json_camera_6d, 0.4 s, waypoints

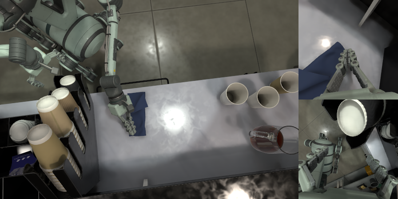R -392 -109 921, 0 15 99, -61 78 -12, 116. L -76 133 981, 30 82 49, -59 56 -58, 1. Camera 1786, 0 -15 -99
{"right": {"position": [-0.392, -0.109, 0.921], "rotation": [0.790, 0.606, -0.092, -0.613, 0.781, -0.118], "gripper": 0.116}, "left": {"position": [-0.076, 0.133, 0.981], "rotation": [0.753, 0.117, -0.647, -0.588, 0.562, -0.582], "gripper": 0.001}}

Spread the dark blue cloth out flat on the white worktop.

{"right": {"position": [-0.392, -0.110, 0.921], "rotation": [0.790, 0.607, -0.092, -0.613, 0.781, -0.117], "gripper": 0.116}, "left": {"position": [-0.077, 0.136, 0.987], "rotation": [0.755, 0.108, -0.647, -0.583, 0.561, -0.587], "gripper": 0.000}}
